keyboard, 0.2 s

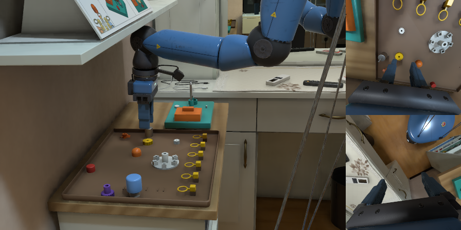R 352 324 1520, 0 100 0, -48 0 -88, 94. L -92 401 1055, -5 100 1, -15 1 -99, 37. Base. Camera 481, -2 34 94, 100 5 0

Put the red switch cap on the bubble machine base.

L> a36 f8 s36 j1
